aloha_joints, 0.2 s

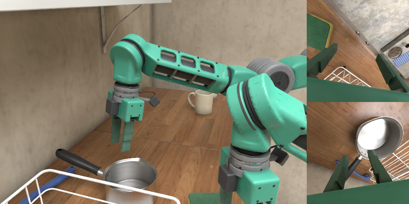R joints 4 36 32 40 143 122 114, 666 -260 118, 16 7 -99, -37 93 0, 48. L joints -23 12 30 77 106 164 129, 475 31 87, 0 0 -100, 0 100 0, 104. Torso joints 327. Base. Camera 716 387 483, -20 -91 -35, -98 21 0
[-0.408, 0.201, 0.524, 1.336, 1.846, 2.860, 2.254, 1.00, 0.064, 0.626, 0.551, 0.693, 2.487, 2.125, 1.989, 0.46, 0.327, 0.000, 0.000, 0.000]

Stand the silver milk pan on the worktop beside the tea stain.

[-0.407, 0.201, 0.524, 1.335, 1.846, 2.861, 2.253, 1.00, 0.065, 0.622, 0.544, 0.700, 2.498, 2.109, 1.998, 0.46, 0.327, 0.000, 0.000, 0.000]
